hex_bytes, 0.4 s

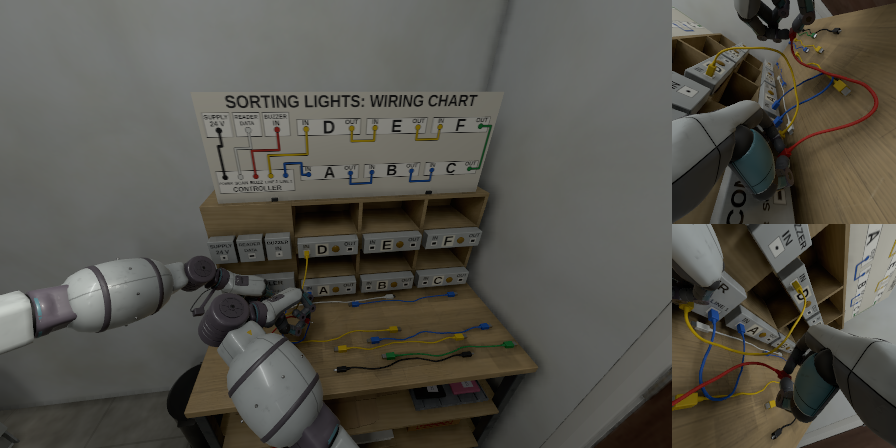R -82 581 479, 50 86 8, 49 -35 80, 0, tips 24 47 133, 27 76 135, 9 55 82. L -266 651 630, 5 92 39, -97 13 -18, 0, tips 25 -43 134, 27 -71 135, 9 -55 82. Base. Head 0 29. Camera 696, 0 48 88, 100 0 0

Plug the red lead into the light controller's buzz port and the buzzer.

800800800800800800FED800800800800800800800800800800800800800800800FEF8067C77E680A82E7DD8008007F2800800800800800
